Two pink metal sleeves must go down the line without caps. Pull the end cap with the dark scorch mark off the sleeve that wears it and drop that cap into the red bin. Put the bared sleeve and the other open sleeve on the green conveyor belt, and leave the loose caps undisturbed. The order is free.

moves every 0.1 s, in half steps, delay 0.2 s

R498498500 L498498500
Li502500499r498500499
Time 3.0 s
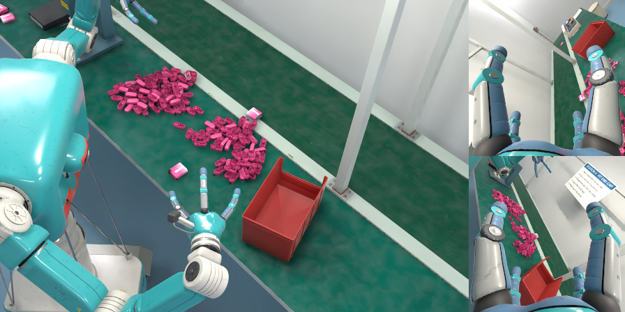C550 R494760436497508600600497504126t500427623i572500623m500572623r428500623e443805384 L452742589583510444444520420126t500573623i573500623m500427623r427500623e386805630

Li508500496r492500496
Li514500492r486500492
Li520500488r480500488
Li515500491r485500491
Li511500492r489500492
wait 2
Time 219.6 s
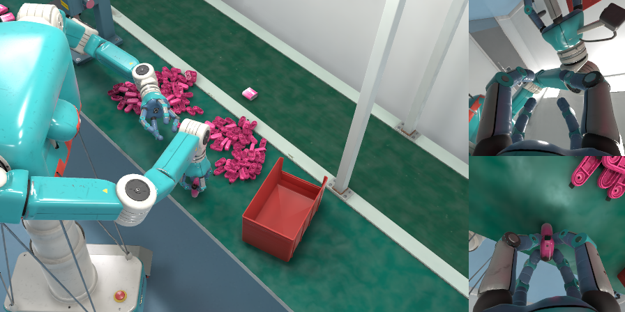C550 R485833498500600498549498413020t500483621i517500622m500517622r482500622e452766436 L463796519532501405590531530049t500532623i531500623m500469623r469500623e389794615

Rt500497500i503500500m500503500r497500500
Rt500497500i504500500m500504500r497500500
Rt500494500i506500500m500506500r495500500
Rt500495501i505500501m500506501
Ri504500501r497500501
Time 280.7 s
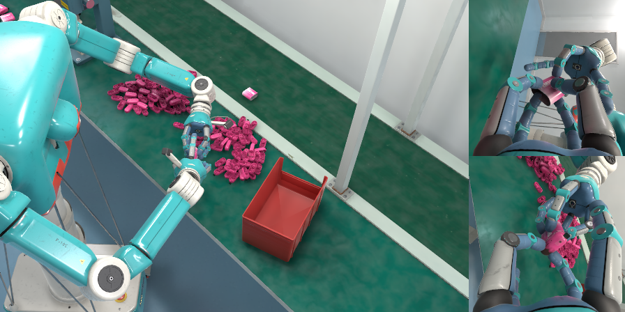C550 R483812501504553585600501494010t500488614i575500622m500512614r425500622e439784397 L485812509491523403569431477021t500517622i517500622m500482623r482500622e425795594

L499498502
hold
hold
hold
Rt500510491m500483487
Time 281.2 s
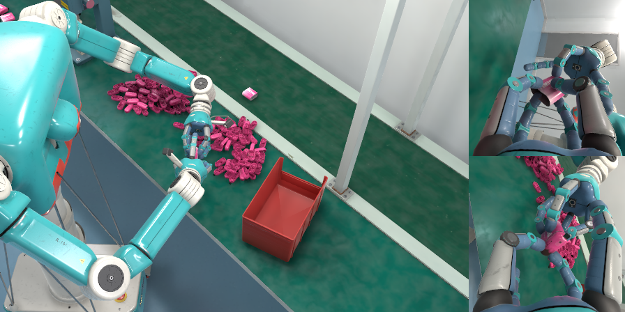C550 R484812501505552585600501494011t500487613i575500622m500511613r425500622e439784397 L485812509492525404569432476021t500517622i517500622m500482623r482500622e425795595

Rt500501500m500499500
Rt500499500m500501500
Rt500498500m500503500
Rt500496499m500504500
Rt500493499i506500497m500509500r494500497
R501496498t500489499i512500494m500516499r488500494
Rt500493499i514500492m500517499r486500492
Ri513500491m500516499r487500491
Rt500500499i509500493m500515500r490500492 L495500505502500501500
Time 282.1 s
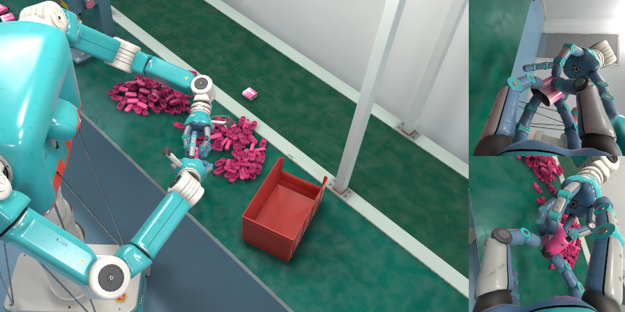C550 R483812502504552585600501494026t500477612i583500618m500517610r418500619e439784397 L486811509492525403569432477021t500517622i517500622m500482623r482500622e425795595

Ri508500494m500514501r492500494
Ri506500495m500514502r495500496
R508490486
R508486477i503500497m500514503r499500499
R508482469i502500498m500513503
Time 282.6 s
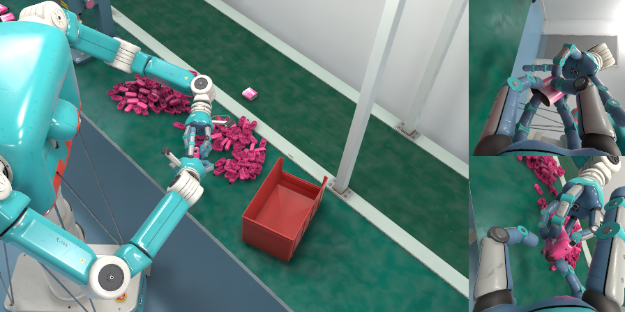C550 R483812502504552585600501495033t500476611i594500610m500522608r405500609e439785398 L486811509493525403569432478021t500517622i517500622m500482623r482500622e425795595

R510480463m500513503
R496484476i502500498m500496501 L498496501
R497486481m500491500
R496490484m500490499
hold
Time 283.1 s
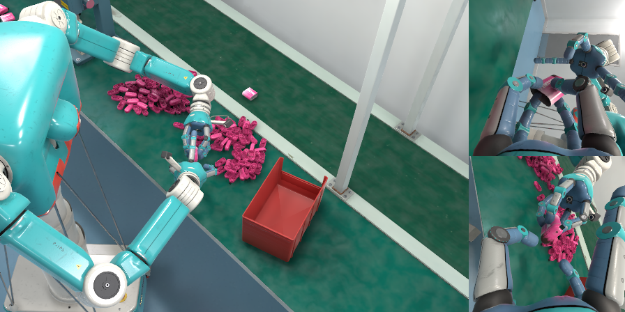C550 R484809495505553585600500494043t500476611i595500610m500532612r404500609e438783392 L485812510492526404570432476021t500516622i517500622m500482623r482500622e425795595

R498496499
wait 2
Rt500498502i501500499m500501502r501500501
Rt500489508i496500503m500512509r506500505
Rt500471514i487500509m500530514r515500511
Rt500460511i482500511m500540511r520500513
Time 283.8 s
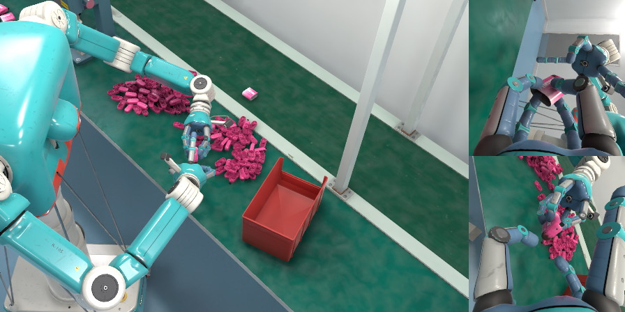C550 R483808494505553585600501494035t500476611i595500610m500524611r404500609e438783391 L485812510492526404569432476021t500516622i517500622m500482623r482500622e425795595

Rt500463503i484500508m500536503r518500510
Rt500477498i491500504m500523498
R498496499i497500500
Ri501500498
Ri503500498
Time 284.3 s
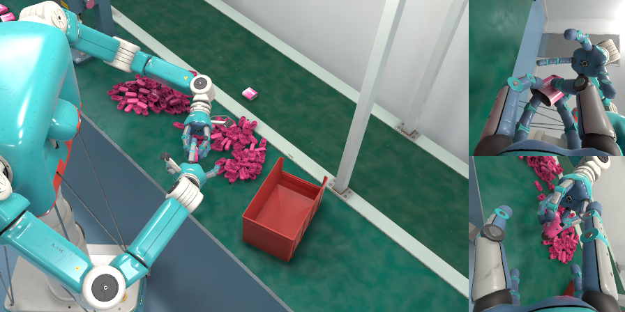C550 R483808494505553585600501494124t500431624i571500625m500568624r425500622e438783391 L485812510492526404569432476021t500516622i517500622m500482623r482500622e425795595

Rt500506500i499500497m500495500r506500501
Rt500506500m500495500
Rt500505500r505500500
Rt500504500m500496500r504500500
Ri498500499m500496500r504500500
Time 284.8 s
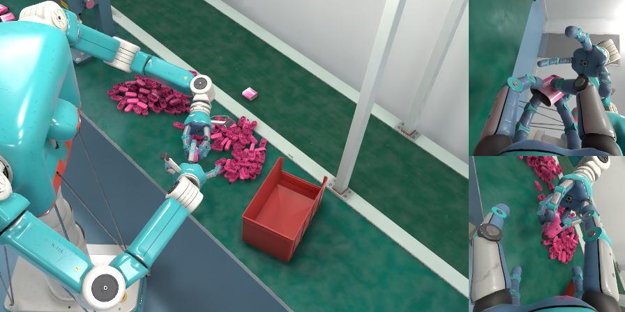C550 R483808494505553585600501494123t500432623i566500626m500568624r431500624e438783391 L485812510492526404569432476021t500516622i517500622m500482623r482500622e425795595

Rt500503500i496500500m500496500r504500500
Rt500503500i496500500m500496500r504500500
Ri496500500m500496500r504500500
Rt500502500i496500500m500496500r504500500
Rt500502500i496500500m500496500r504500500
Rt500503500i496500500m500496500r504500500
Rt500503500i496500500m500496500r504500500
Rt500503500i496500500m500496500r504500500
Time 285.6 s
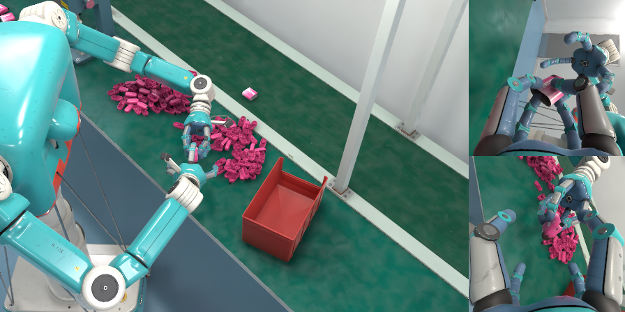C550 R483808494505553585600501494104t500440623i559500624m500558624r442500624e438783391 L485812510492526404569432476021t500516622i517500622m500482623r482500622e425795595

Rt500503500i496500500m500496500r504500500
Rt500503500i496500500m500496500r504500500
Rt500503500i496500500m500496500r504500500
Rt500503500i496500500m500496500r504500500
Rt500504500i496500500m500496500r504500500
Rt500504500i496500500m500496500r504500500
Rt500504500i496500500m500496500r504500500
Rt500503500i495500500m500496500r504500500
Rt500503500m500495500r504500500
Rt500503500i495500500m500495500r505500500
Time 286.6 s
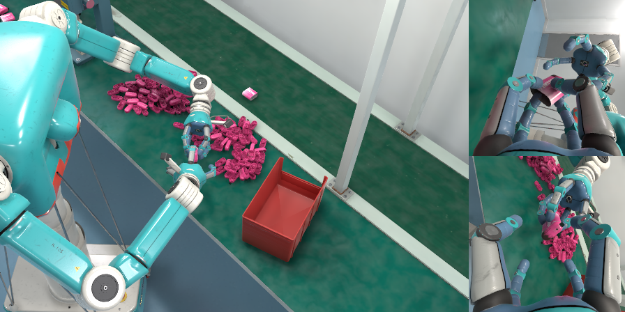C550 R483808494505553585600501494085t500449623i549500623m500548623r452500623e438783391 L485812510492526404569432476021t500516622i517500622m500482623r482500622e425795595

Rt500503500i495500500m500495500r505500500
Rt500504500i495500500m500495500r505500500
Rt500504500i495500500m500495500r505500500
Rt500505500i495500500m500495500r505500500
Rt500505500i495500500m500495500r505500500
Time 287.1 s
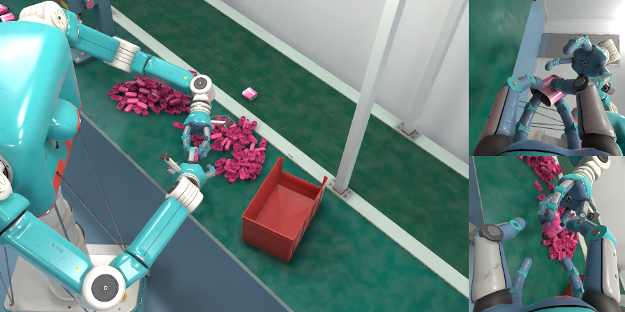C550 R483808494505553585600501494074t500454623i543500623m500542623r458500623e438783391 L485812510492526404569432476021t500516622i517500622m500482623r482500622e425795595

Rt500505500i495500500m500495500r505500500
Rt500505500i495500500m500494500r506500500
Rt500505500i494500500m500494500r506500500
Rt500505500i494500500m500494500r506500500
Rt500505500i494500500m500494500r506500500
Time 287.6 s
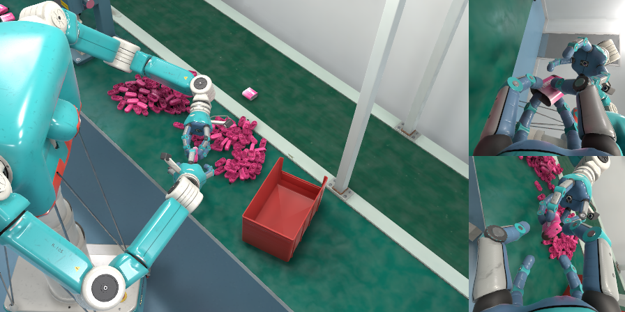C550 R483808494505553585600501494060t500461623i536500624m500535624r465500624e438783391 L485812510492526404569432476021t500516622i517500622m500482623r482500622e425795595

Rt500505500i494500500m500494500r506500500
Rt500506500i494500500m500494500r506500500
Rt500506500i494500500m500494500r506500500
Rt500506500i494500500m500494500r506500500
Rt500506500i494500500m500494500r506500500
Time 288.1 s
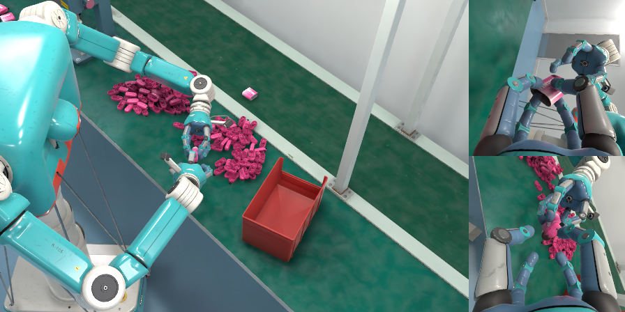C550 R483808494505553585600501494044t500469623i528500624m500526624r473500624e438783391 L485812510492526404569432476021t500516622i517500622m500482623r482500622e425795595

Rt500505500i494500500m500494500r506500500
Rt500506500i494500500m500494500r506500500
Rt500506500i494500500m500494500r506500500
Rt500506500i494500500m500494500r506500500
Rt500506499i494500499m500494499r507500499
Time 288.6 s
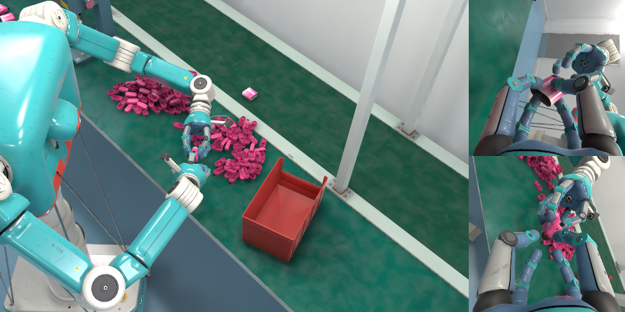C550 R483808494505553585600501494027t500478623i519500624m500518624r481500624e438783391 L485812510492526404569432476021t500516622i517500622m500482623r482500622e425795595

Rt500506499i493500499m500493499r507500499
Rt500505500i494500499m500494499r506500499
Rt500504500i495500500m500495500r505500500
Rt500504500i495500500m500495500r505500500
Rt500505500i495500500m500495500r505500500
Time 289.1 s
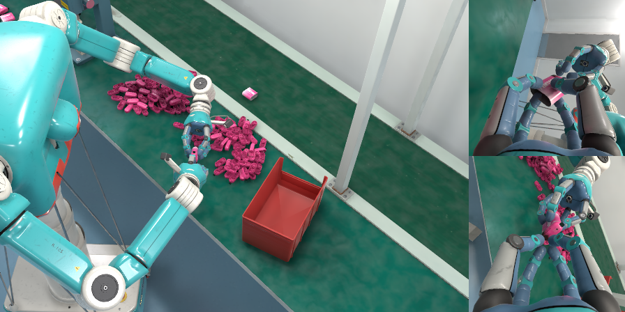C550 R483808494505553585600501494010t500487623i511500623m500509623r490500623e438783391 L485812510492526404569432476021t500516622i517500622m500482623r482500622e425795595

Ri494500499m500495499r505500499
Rt500505500i495500499r505500499
Rt500506500i495500499
Rt500505499i496500498r504500498
R499494504496500499500t500509494i484500491m500483491r516500491
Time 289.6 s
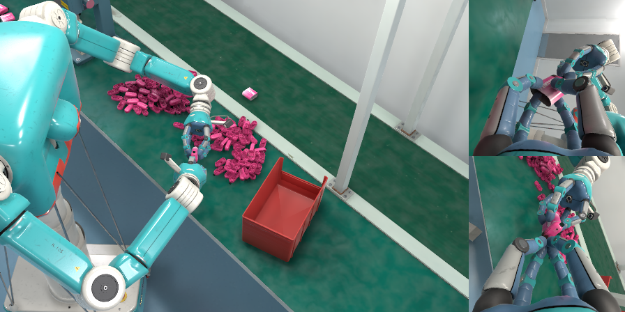C550 R483808494505553585600501494003t500491624i507500624m500508625r493500625e438783391 L485812510492526404569432476021t500516622i517500622m500482623r482500622e425795595

R498490508490500499500t500520486i470500478m500470478r530500478
R498484514483500502500t500528477i460500462m500460462r540500462e528468510
R499480518479500501500t500529475i459500458m500459457r541500457e537458518
R499480520477500500500m500460458r540500458 Le497504495
R498480522477500502500t500528476
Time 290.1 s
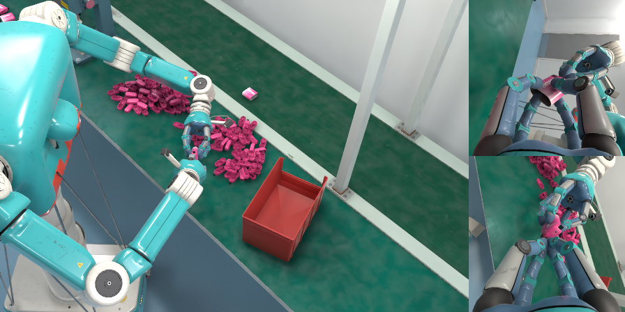C550 R483807495505559581600500493000t500494623i505500624m500506624r495500624e441779392 L485812510492526404569432476021t500516622i517500622m500482623r482500622e425795595

R499482518481500503500
R498486514485500500500
R498490508490500499500
hold
hold
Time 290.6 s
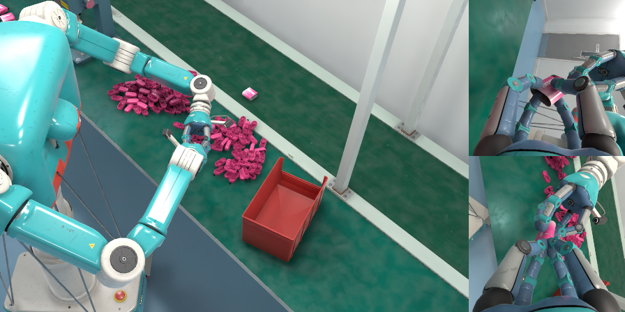C550 R484803500504573568600500493000t500495622i505500624m500505624r495500624e449770399 L485812510492526404569432476021t500516622i517500622m500482623r482500622e425796595

hold
R499500502 L499494498
R498502506 L499490496
R498502506 L497490495
R498502508 L498488493
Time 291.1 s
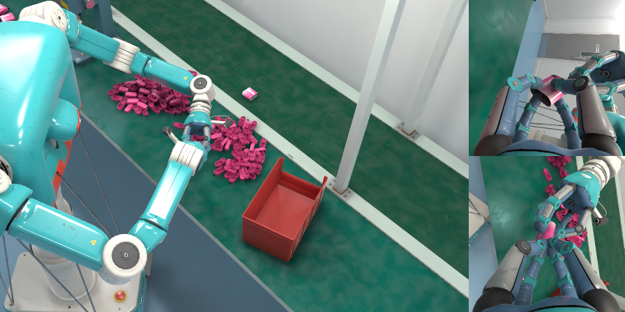C550 R484803501504574567600500493000t500495622i505500624m500505624r495500624e450769400 L485812510492526404570432476021t500516622i517500622m500482623r482500622e425796594

hold
L498488491
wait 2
R494504507 L498486491
R495506509t500526479i461500463m500458464r542500464 L499486489
R495508509t500522483i465500470m500462471r538500471 L497484487
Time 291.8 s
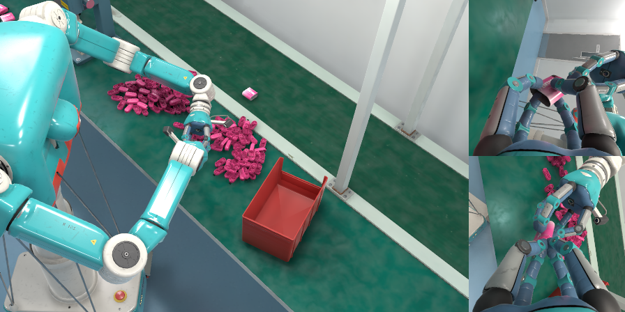C550 R484803501505574567600500493000t500495622i505500624m500505624r495500624e450769401 L485812510492526404570433476021t500516621i517500622m500482622r482500622e425795595

R495508511t500519487i469500477m500467478r533500478 L497482487
Rt500517489i472500479m500472477r527500478
Rt500518488i471500477m500470474r528500475
Rt500519487i470500477m500469474r530500475
Rt500515491i475500483m500473484r527500484
R493510511t500510494i481500489m500480490r521500490 L498482485
